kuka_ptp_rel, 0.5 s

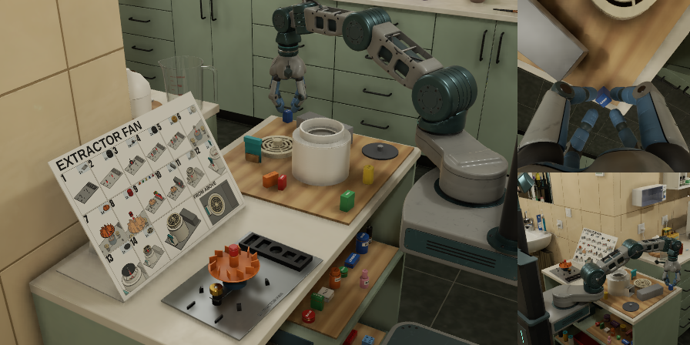R joints 46 -28 60 43 -1 77 -1, 679 -288 64, 0 0 -100, 96 -28 0, 36, tips 0 -27 157, 27 0 157, 0 27 157, -27 0 157. Torso joints 521. Base. Camera -175 1287 797, 46 -75 -47, -86 -51 -1

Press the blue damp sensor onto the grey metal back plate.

PTP_REL {A1 0.18, A2 -0.26, A3 0.89, A4 0.71, A5 0.11, A6 -1.59, A7 -0.04}
GRIP(35.6)
